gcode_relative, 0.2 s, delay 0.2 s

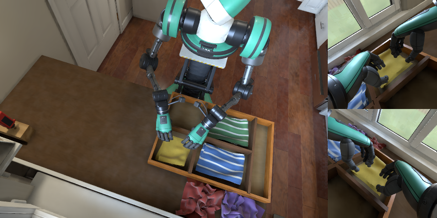R 556 -46 795, 6 30 -95, 95 27 15, 29, tips 15 25 124, 21 69 125, 4 69 125, -13 68 122, -28 71 109. L 556 38 794, 7 -30 -95, -95 26 -15, 28, tips 15 -25 124, 21 -69 125, 4 -69 125, -12 -69 122, -28 -70 109. Base. Camera 942 -32 1764, -47 -8 -88, -30 95 7

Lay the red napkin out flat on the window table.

T1 G91 G1 X0.7 Y-3.3 Z10.7 A0.1 B-1.5 C0.0 S28.6
T2 G91 G1 X-0.3 Y3.2 Z10.6 A-0.1 B-0.9 C0.3 S29.2
